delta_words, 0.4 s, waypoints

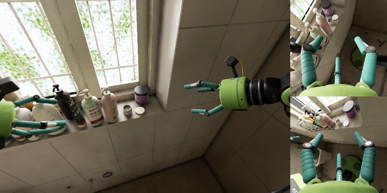R 163 276 322, -66 53 53, 66 9 74, 86. L -258 285 234, 56 62 55, 81 -25 -53, 88. Camera 550, 0 65 76, 100 0 0

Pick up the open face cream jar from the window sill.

R left 92 down 65 away 59 tipnear 7 L right 61 down 26 near 19 tipnear 16 cw 14 tipright 19
